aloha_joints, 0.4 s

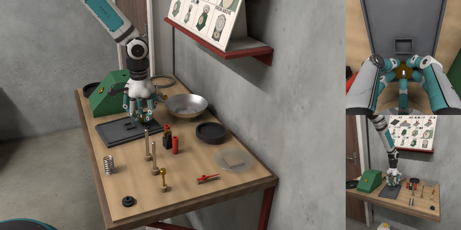R joints 22 63 81 0 36 -54, 623 -222 54, 0 0 -100, 85 53 0, 33, tips 0 -24 146, 22 -8 147, 15 20 147, -14 19 146, -23 -8 146. Torso joints 861. Base. Camera 205 -1087 604, 46 73 -50, 84 -54 -1
[0.377, 1.107, 1.406, 0.001, 0.626, -0.936, 0.21, 0.000, -0.024, 0.146, 0.022, -0.008, 0.147, 0.015, 0.020, 0.147, -0.014, 0.019, 0.146, -0.023, -0.008, 0.146, 0.861, 0.000, 0.000, 0.000]

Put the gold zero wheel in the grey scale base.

[0.377, 1.112, 1.399, 0.002, 0.630, -0.755, 0.12, 0.000, -0.013, 0.140, 0.003, -0.003, 0.136, 0.004, 0.005, 0.137, -0.004, 0.002, 0.136, -0.005, 0.000, 0.136, 0.861, 0.000, 0.000, 0.000]
